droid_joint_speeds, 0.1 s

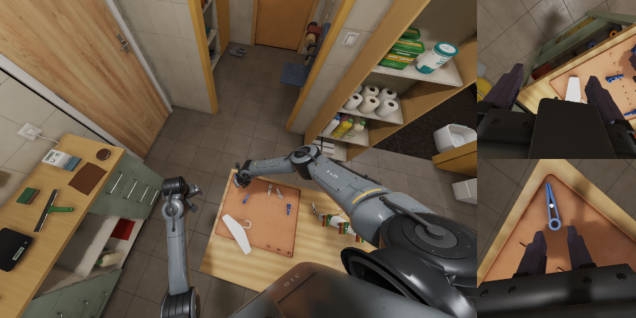R joints 47 21 -106 57 -32 -23 -60, 448 -183 56, 19 0 -98, 0 -100 0, 33. L joints 8 -3 -19 92 -1 -100 21, 453 96 266, 0 0 -100, 0 -100 0, 94. Torso joints 772. Base. Camera 211 -30 1042, 35 -21 -91, -51 -86 0

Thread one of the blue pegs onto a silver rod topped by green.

[-0.14, -0.29, -0.03, -0.60, 0.13, 0.25, -0.14, 0.65, 0.00, 0.00, 0.00, 0.00, 0.00, 0.00, 0.00, 0.00, 0.000, 0.000, 0.000, 0.00]
